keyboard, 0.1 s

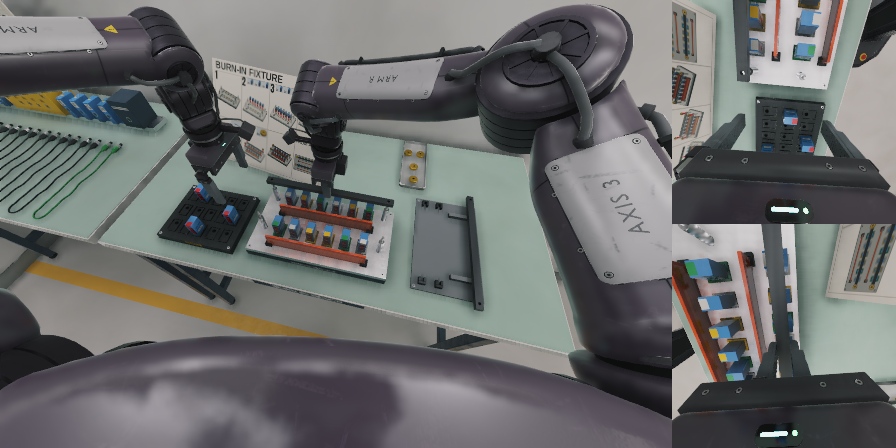R -20 483 418, -1 100 0, 24 0 97, 17. L -250 426 399, 1 100 0, -23 0 -97, 110. Base. Camera 603, 0 84 54, 100 0 0

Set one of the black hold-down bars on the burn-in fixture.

R> f1 x17
